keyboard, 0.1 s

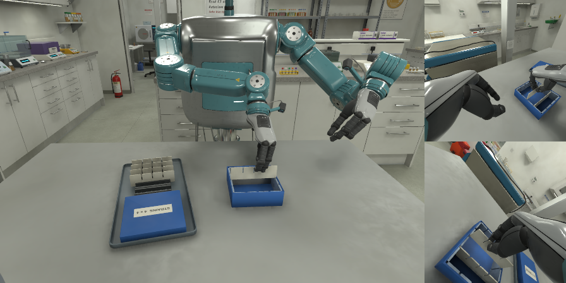R 129 355 601, -11 99 -10, 8 -9 -99, 0, tips 15 40 124, 21 53 126, 4 53 125. L 317 269 617, -57 81 15, 15 -7 99, 5, tips 15 -32 125, 16 -61 126, 6 -43 75. Base. Camera 438, 0 42 91, 100 0 0

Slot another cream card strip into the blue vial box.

R> d1 f1
